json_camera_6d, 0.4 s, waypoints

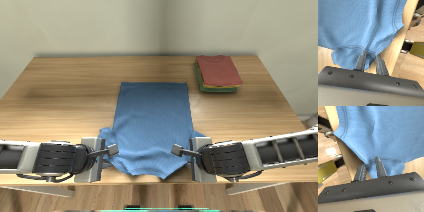R 97 177 488, -21 34 92, 0 -94 35, 24. L -166 178 490, 21 34 92, 0 94 -35, 25. Base. Head 0 54. Camera 1323, 0 -58 -81
{"right": {"position": [0.097, 0.177, 0.488], "rotation": [-0.978, -0.072, -0.193, 0.000, -0.937, 0.349], "gripper": 0.024}, "left": {"position": [-0.166, 0.178, 0.490], "rotation": [0.978, -0.072, -0.193, 0.000, 0.936, -0.351], "gripper": 0.025}, "base": [0.000, 0.000, 0.000], "head": [-0.001, 0.950]}

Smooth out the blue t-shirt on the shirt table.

{"right": {"position": [0.104, 0.167, 0.452], "rotation": [-0.978, -0.073, -0.194, 0.001, -0.937, 0.349], "gripper": 0.034}, "left": {"position": [-0.171, 0.170, 0.462], "rotation": [0.978, -0.074, -0.193, 0.000, 0.933, -0.360], "gripper": 0.034}, "base": [0.000, 0.000, 0.000], "head": [-0.001, 0.949]}
